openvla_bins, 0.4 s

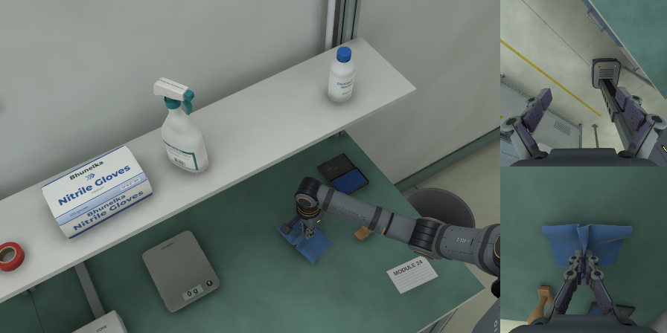R 172 199 1592, 6 57 82, -64 -61 47, 3. L 81 567 820, 6 57 82, 27 -80 54, 106. Camera 1469, -6 -57 -82

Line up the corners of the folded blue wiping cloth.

127 123 123 139 120 133 0 128 128 128 128 128 128 255
